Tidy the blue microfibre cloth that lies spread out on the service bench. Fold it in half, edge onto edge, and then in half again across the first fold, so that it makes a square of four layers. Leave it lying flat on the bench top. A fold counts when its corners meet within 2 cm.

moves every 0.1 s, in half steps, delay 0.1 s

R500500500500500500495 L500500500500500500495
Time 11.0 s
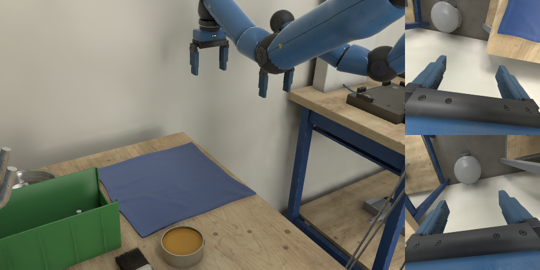C528 R561619551500600500414500449094e625579505 L506598542500600500414500449094e545565477

R497500490498502502500 L495500489507498505500
R493498475496506504487 L489502471517494512487
R489498457494512505500 L482506450528488517500
R484496443493518507500 L477504434535482522500
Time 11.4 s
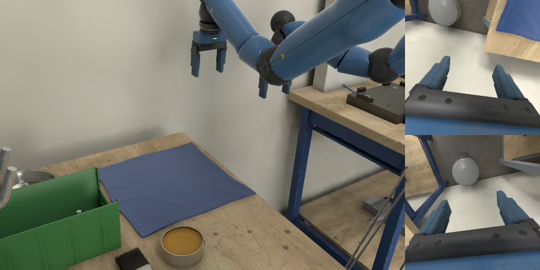C528 R560619546497600498412497453081e625580503 L503599537491599512417500444081e547575469

R481496434491522507492 L473506421537476526492
R482496430489524505500 L474508412535472528500
R480496430489528505491 L474508408531470525491
R480498428486530504500 L472510409527468521500
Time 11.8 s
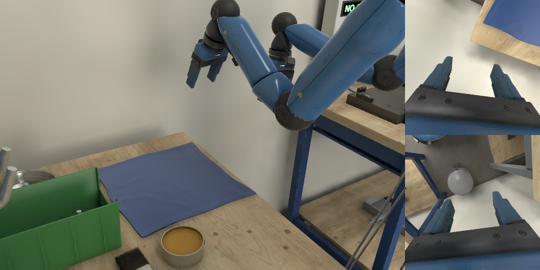C528 R555619531491599491405489471064e626584497 L498600518468589533430501429064e557593446

R478496428484530504492 L471512407522466518492
R478496426484532502500 L471512405517464512500
R477496424482534500491 L471514403513462507491
R475494424480534500500 L471514401510460501500
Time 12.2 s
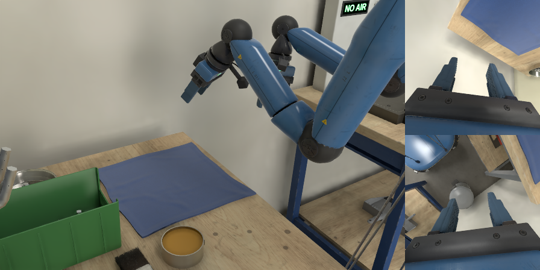C528 R551618514487597482401486498047e627586492 L491603496450580534452507413047e567601429

R475496424480534500495 L473514402507460493495
R475496424478536500500 L473516402507460489500
R476496426476536501500 L473516400504460485500
R476494428478536502500 L473516402502462482500
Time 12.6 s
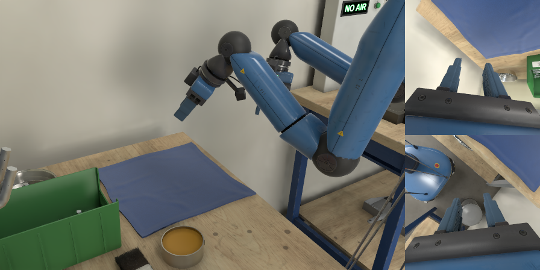C528 R545617497480593470404488527042e627588487 L485606474447582522481514403042e570602422

R474494426478536504500 L473516402502464482500
R474496426479534506500 L473516402502466480500
R476496428479534506500 L473516402502466480500
R476496428481534506500 L473516402502466480500
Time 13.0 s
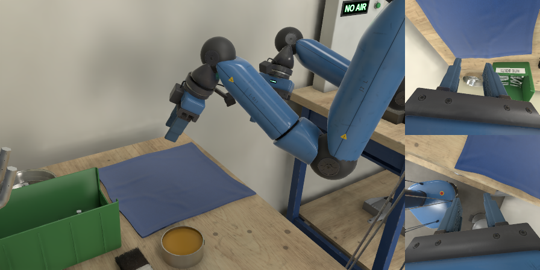C528 R540616481468587463416491553042e631591482 L479610452456589511510518402042e567602420

R476496428483532508500 L475516402500468480500
R476496428483530510500 L475514404496470480500
R478496428485528512500 L475514404494472481500
R478496428489526511500 L475514404494474481500
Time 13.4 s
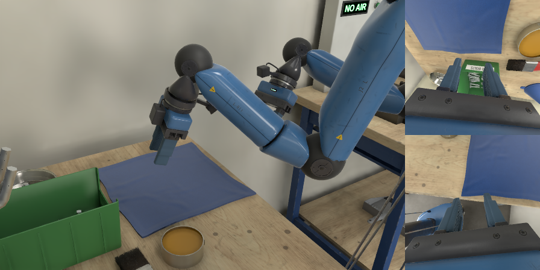C528 R534615464453579461431494572042e637595475 L474614430469595501535513407042e559600418

R479496438491520509500 L478514414494478483500
R485498453492514505500 L483510438494486487500
R491498473496508502500 L490504463495492492500
R497500492
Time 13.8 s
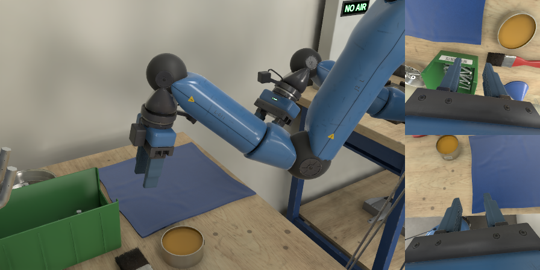C528 R531615454445575464440495580042e639596471 L470616416479598495547506412042e552598415

hold
hold
R502498500 L500500500
R500504498 L500504498
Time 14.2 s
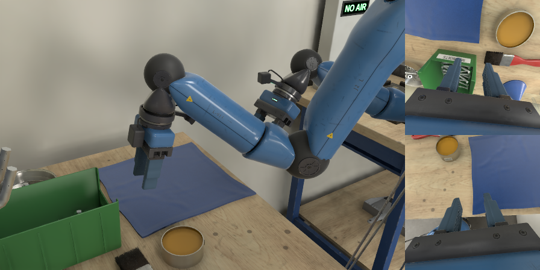C528 R531615454445575464440495580042e639596471 L470616416479598494547505412042e552598415

R500516498e502518500 L500516498e500516500
R500532500e502536500 L500534500e500534500
R500546500e502544500 L500546502e500544500
R500550500e504544500 L500548502e502542500
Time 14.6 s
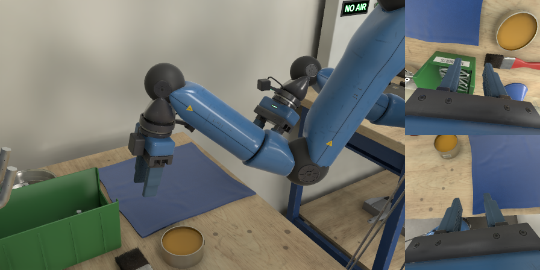C528 R531621453445575464440495580042e639602471 L470623416479598494547505412042e552604415

R500546500e504542500 L500546500e502542500
R500538500e502540500 L500538498e500540500
R500526500e498538500 L500526498e494538501
R500512500e498524500 L500512500e494522501
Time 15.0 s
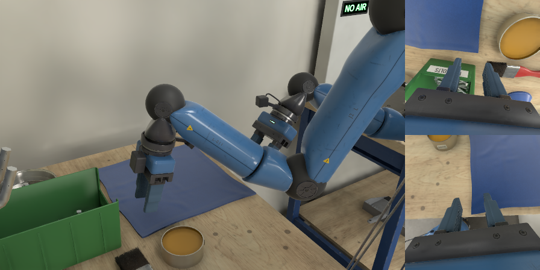C528 R531630453445575463440495580042e639611471 L470632416479598494547505412042e552613415

hold
hold
R502500500 L502500500
hold
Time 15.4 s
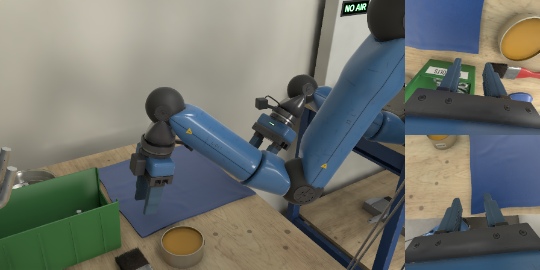C528 R531631454445575464440495580042e639612471 L470632416479598494547505412042e552614415

R500504500500500502500 L500504498
R500522496498500504500 L499520494504494496500
R499542492496498504500 L497538492505490491500
R499552492496498504500 L495550492503490492500
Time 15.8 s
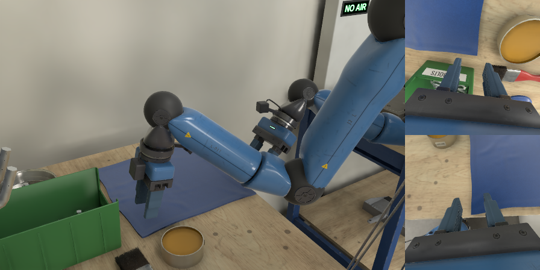C528 R531635453444574462440495580042e641613471 L470637415483598496551505414042e552614414

R500554496 L497554494503492494500
R500554498498500502500 L500556496
R500550500 L502554498
R502538500 L502540500
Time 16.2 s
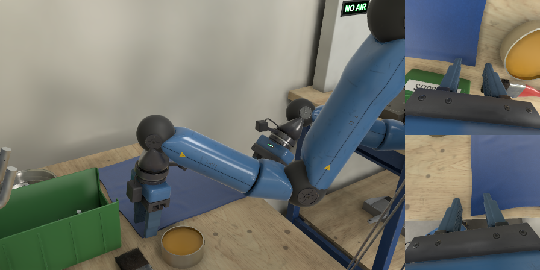C528 R530648452443572461440495580042e644614470 L470649414486599497554505416042e554615414

R500524500500500500487 L500526502500500500487
R498516504 L496512504
R495516509502500498475 L493512509500500500475
R491516513 L490512515
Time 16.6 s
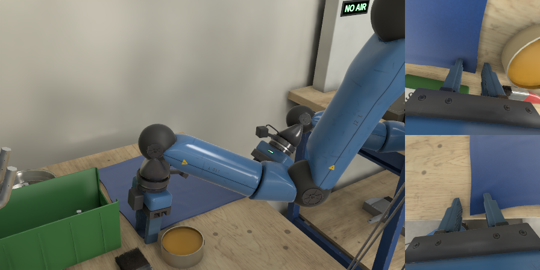C528 R530649452442571460439495579043e643614471 L469651414485599497554506416022e554615414

R488516517502500498464 L491512513500500498490
R488514515 L491512513500500498492
R493514509500500496492 L491512513498500498494
R496516504 L493512509
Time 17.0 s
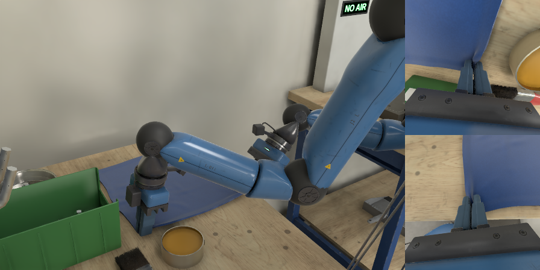C528 R528649455441571461440494579007e642613472 L468651417485599496554505416005e553615415

R496516504502500496495
L494512505
hold
L496512504500500500490
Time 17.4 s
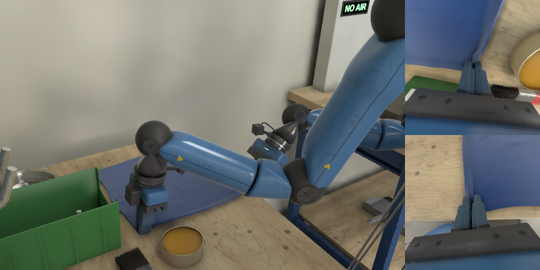C528 R528649455441571461439494579007e641613472 L468651417485599496554505416005e552614415

hold
R500516500
hold
hold
R497498508 L491494509500500500500
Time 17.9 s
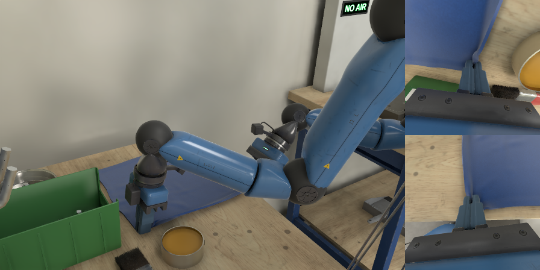C528 R528649456441571461440493580004e641613472 L467651417485599496554505416004e553615415

R490476517502502496500 L486474520498500504500
R479448530502506498500 L477448531499500508500
R474426539502506502500 L474426539499500510500
R475420545502506502500 L475420543497500512500
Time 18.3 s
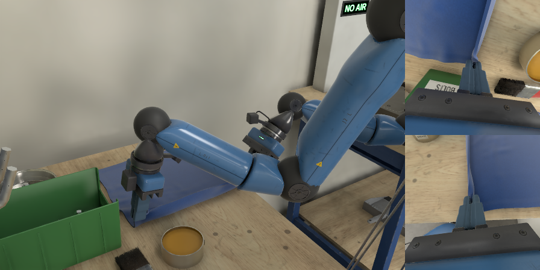C528 R523639462441572464442493581003e637611473 L463641424480598496554507416004e548613417

R473422547502508502500 L473422547497500512500
R470426554502508502500 L468428552499500512500
R464434558502508504500 L462434555497500512500
R459446565504510504500 L459448563497500510500
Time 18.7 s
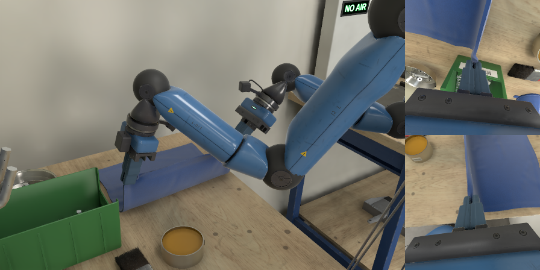C528 R517622473437571468447491584003e628606478 L456624435470595493553511416004e540608423

R456460571504512504500 L455464569495500509500
R456484575504512504500 L454486574494502505500
R456508575504512504500 L456508575494502501500
R458530571504512504500 L459530569496502498500
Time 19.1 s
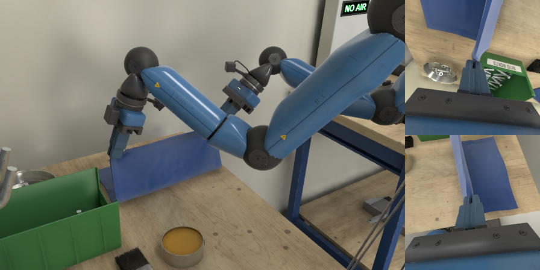C528 R506618490433570476454487588003e620599484 L446621451468594489553508415004e531601432

R461546565504512504500 L461548565495502494500
R464558558504510504500 L464560558495502492500
R468566554504510504500 L468566552495502492500
R471568550504510504500 L471570548495502492500
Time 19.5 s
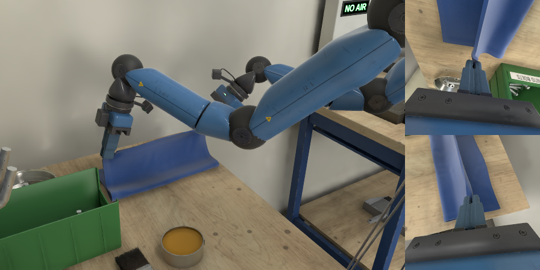C528 R498630503430570483461484591003e615594489 L437633464473595485552501415004e524593440

R475568543504508502500 L475570543497502492500
R481556532502506502500 L483556530497500494500
R488540521 L490538519500500496500
R497522508502502500500 L495520509
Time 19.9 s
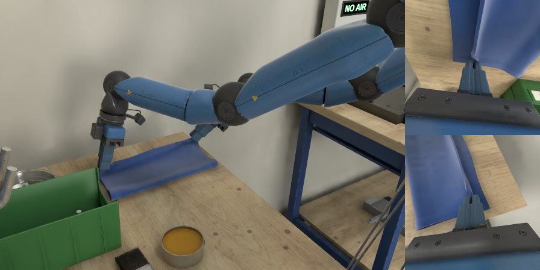C528 R493643511429569487465482592003e609586492 L433646472478596483552497414004e517582446

hold
R502500498 L502500498
hold
hold
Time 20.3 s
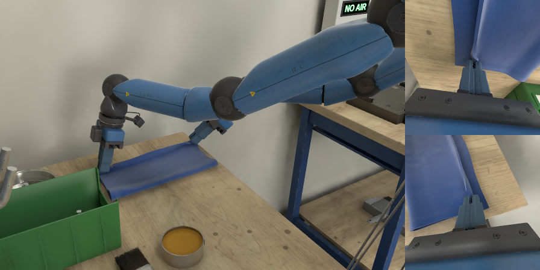C528 R493643511429569487465481592003e608585492 L433647472478596484552497414004e517581446

hold
R500500500500500500540 L500500500498500500540
R502498500500500500540 L500500500500500500540
R502498500500502500540 L500498500500500500540
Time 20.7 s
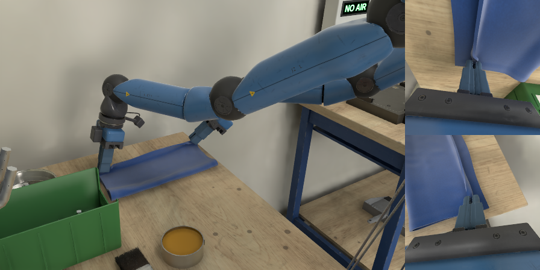C528 R493643511429569487465481592003e608585492 L432647472478596483552497414004e517581446

R500500500500502500540 L502498498500500500540
R500500500500500500540 L502498500500500500540
R500500500500500500540 L500500500500500500540
R500500500500500500530 L500500500500500500527
